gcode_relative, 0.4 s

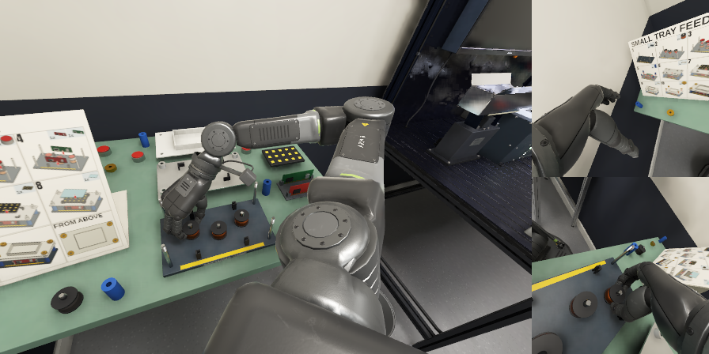R 322 -306 38, 5 0 -100, 28 96 1, 27, tips 15 26 124, 23 70 125, 6 65 125, -10 43 56, -22 42 51. L 500 125 314, 0 0 -100, -100 0 0, 96, tips 15 12 123, 21 -106 124, 4 -106 125, -13 -107 122, -28 -104 102. Base. Head -67 40. Camera 84 -80 488, 22 -71 -67, -91 -39 11

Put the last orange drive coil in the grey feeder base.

T1 G91 G1 X0.3 Y-0.1 Z1.3 A0.0 B0.0 C0.0 S28.7
T1 M100 (thumb) -1.4 -15.9 3.6
T1 M100 (index) 1.2 11.6 2.4
T1 M100 (middle) -0.2 5.5 1.2
